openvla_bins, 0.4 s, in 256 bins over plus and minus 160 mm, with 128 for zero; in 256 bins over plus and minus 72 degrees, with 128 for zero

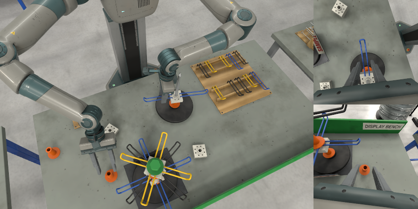R -207 269 834, 10 87 49, -98 17 -10, 52. L 29 -37 970, -7 49 87, -17 -87 47, 38. Base. Camera 944, 1 -47 -88

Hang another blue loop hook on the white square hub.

128 128 128 128 128 128 104 128 80 83 129 121 113 76 128 128 128
